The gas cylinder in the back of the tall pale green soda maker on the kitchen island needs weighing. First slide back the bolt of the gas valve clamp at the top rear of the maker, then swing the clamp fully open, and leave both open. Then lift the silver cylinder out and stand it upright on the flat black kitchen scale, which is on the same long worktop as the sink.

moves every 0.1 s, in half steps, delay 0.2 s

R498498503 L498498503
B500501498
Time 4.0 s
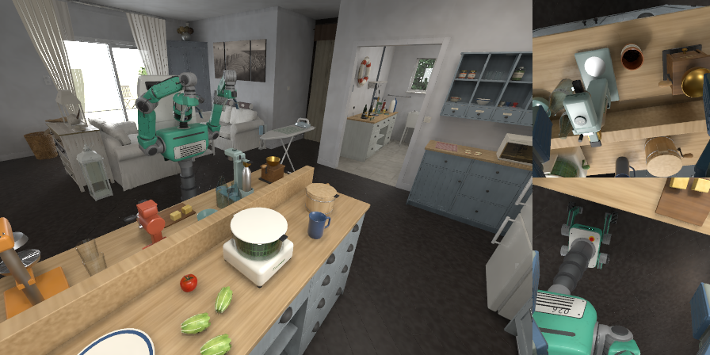C526 R392572578500600500438500422116e318553601 L440567643500600500562500578116e408555710

B498503493
R499496504 L499498504 B497506487
B495510480
B493514473
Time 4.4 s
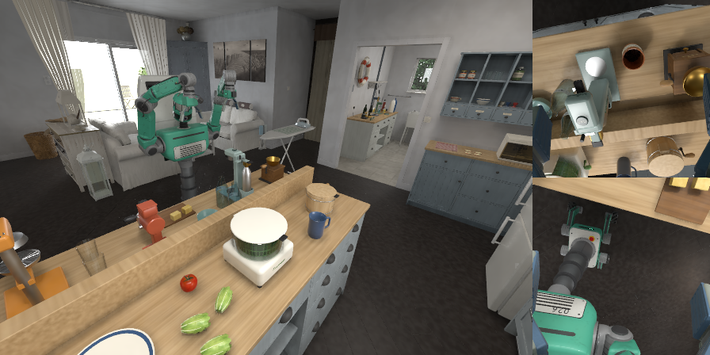C526 R389572577500600500436500423116e316553602 L439567642500600500564500577116e409555710

B492517466
B491520460
B489523454
B488526448
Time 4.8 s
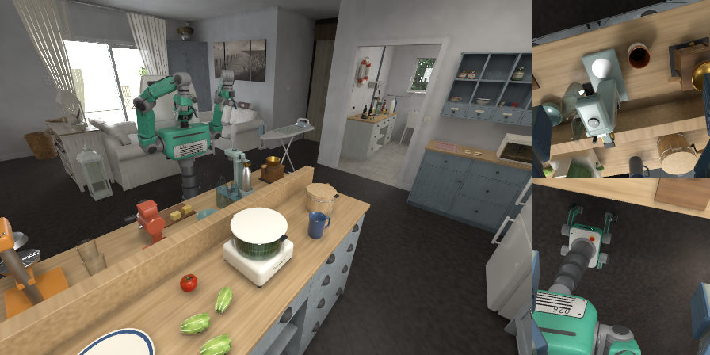C526 R380572580500600500429500429116e310553612 L436567639500600500571500571116e412555710

B487529442
B486531437
B485533433
B484536429
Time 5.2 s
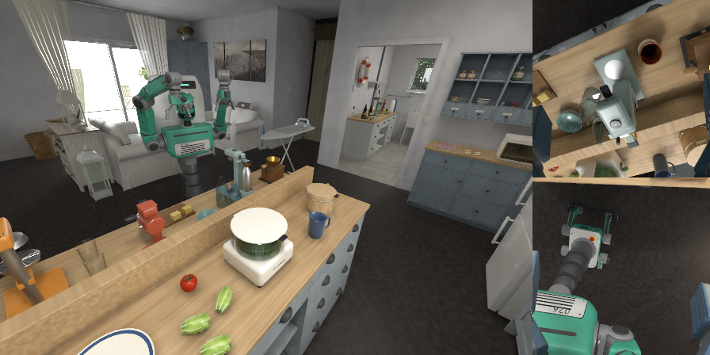C526 R365572586500600500418500442116e301553629 L429567635500600501581500558116e418555709

B483538425
B483540421
B483541418
B482542416
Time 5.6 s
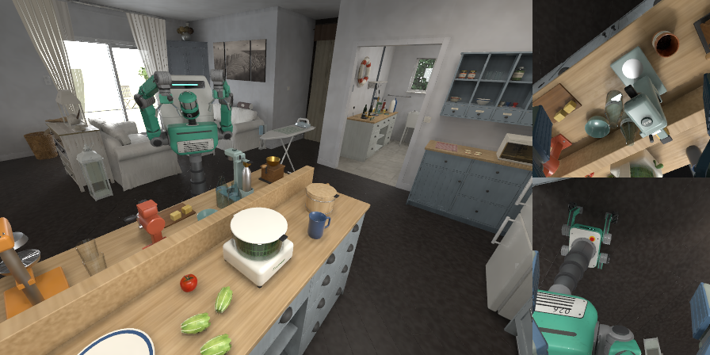C526 R346572598500600500408500461116e293553654 L419567632500600501592500539116e424555707

B482543415
B482544414
B482544413
B481544412
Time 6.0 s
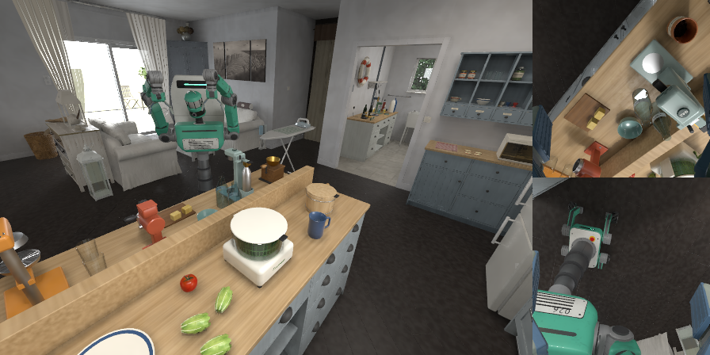C526 R331572613500600500402500482116e291553675 L410567631500600501598500518116e430555703

B481543413
B482543414
B482542416
B482542418
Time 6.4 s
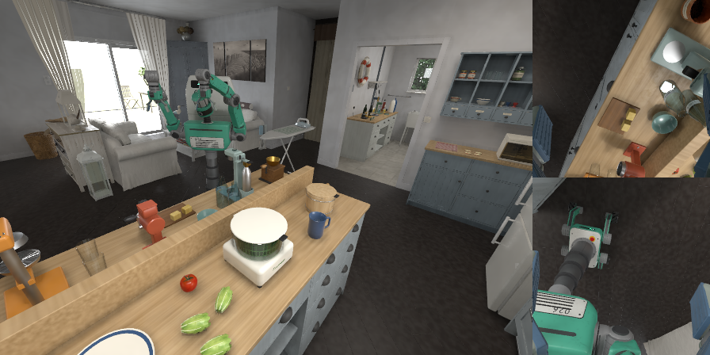C526 R316572638500600500401500511116e296553713 L396567632500600500599500489116e437555695

B483540421
B484539423
B484536427
B485534431
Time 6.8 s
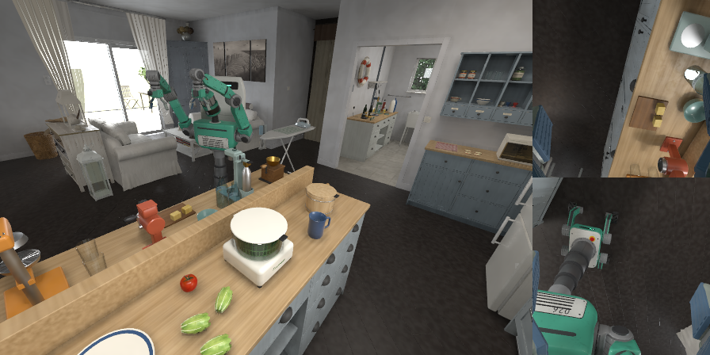C526 R310572658500600500405500531116e304553732 L388567636500600500595500469116e439555689

B486532436
B487530441
B488527446
B489524452
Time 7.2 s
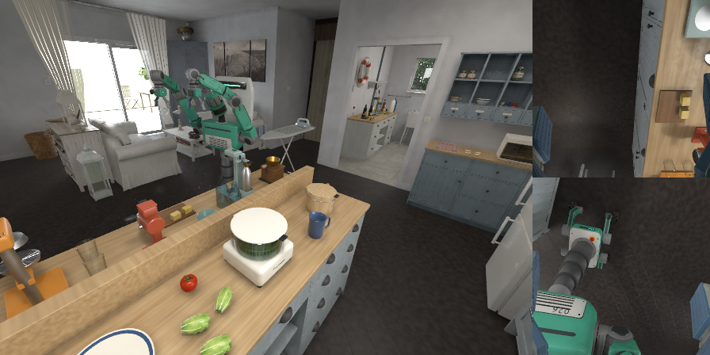C526 R308572678500600500413500549116e317553752 L380567640500600500587500451116e441555683

B490521458
B491517464
B493514471
B495511478
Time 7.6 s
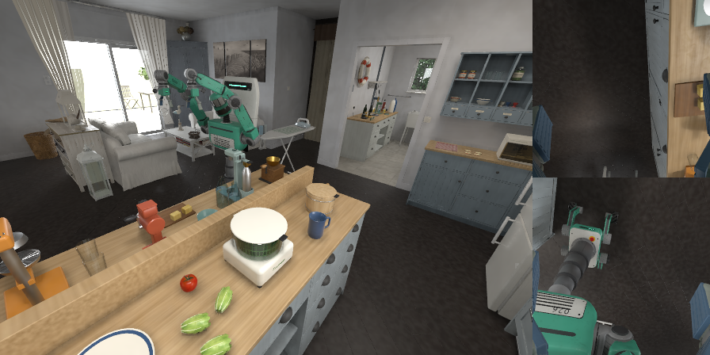C526 R310572692500600500421500562116e332553767 L375567645500600500579500439116e442555677

B497508485
B498504491
hold
hold
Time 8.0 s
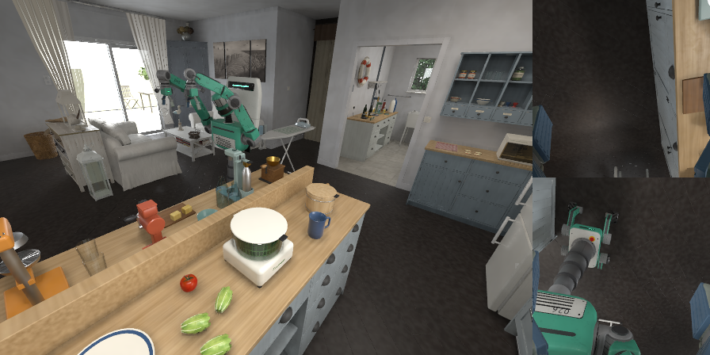C526 R311572697500600500424500565116e336553770 L374567646500600500576500435116e442555676

hold
R501496503 L501496503
R503486502e497492493 L503486502e493494496
R503474502e497478493 L503474502e495478497
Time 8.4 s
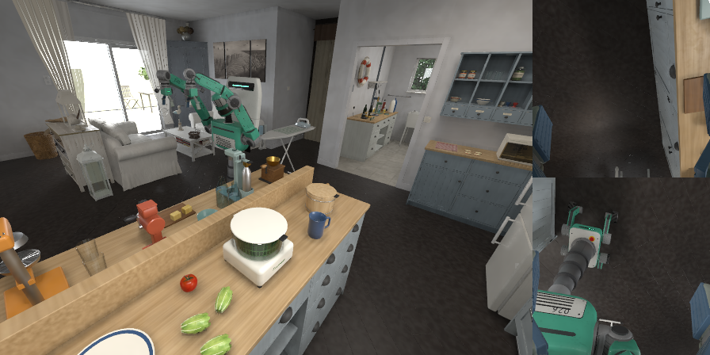C526 R310572697500600500425500566116e336553770 L373567647500600500576500435116e442555676

R503460502e497464493 L503460502e495466497
R503450502e498462489 L503450502e488464497
R503442502e500462486 L504444501e484462509
R504446501e499460487 L504446501e487458508
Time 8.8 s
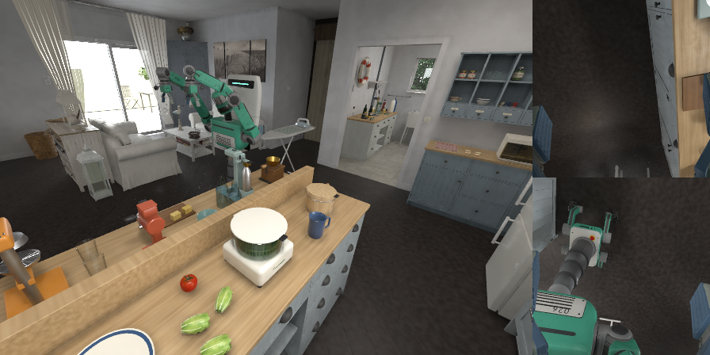C526 R310564698500600500425500566116e336547770 L373559647500600500576500435116e441549676

R504450501e497458491 L503448502e493458503
R504454501e497458493 L503452502e494460494
R503452502e497458493 L504452501e494458494
R503450502e498458492 L504452501e495458497
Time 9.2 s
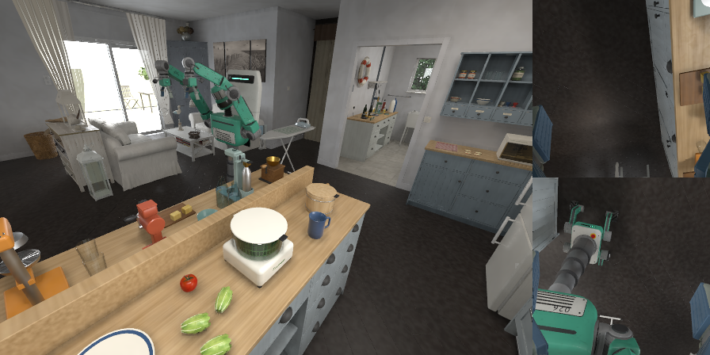C526 R310555697500600500425500566116e337539769 L373550647500600500576500435116e440541677

R503448502e498458492 L504450501e495458497
R504450501e498458492 L503450502e493458496
R504452501e497458493 L504452501e496460492
R504454501e497458493 L504454501e496460492
